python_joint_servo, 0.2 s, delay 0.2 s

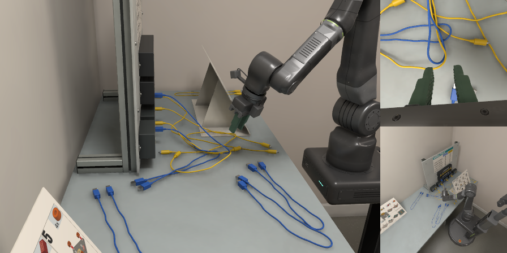R joints -22 19 112 -30 47 92, 462 18 136, 24 -29 -93, -77 -64 0, 27. Torso joints 437. Base. Camera 713 1087 613, -9 -91 -40, -100 9 2
arm.servo_j([-0.391, 0.328, 1.950, -0.518, 0.814, 1.614])
arm.gripper.move(0.027)
torso.move(0.437)
base.move(0.000, 0.000, 0.000)

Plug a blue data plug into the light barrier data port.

arm.servo_j([-0.587, 0.403, 2.067, -0.542, 0.794, 2.105])
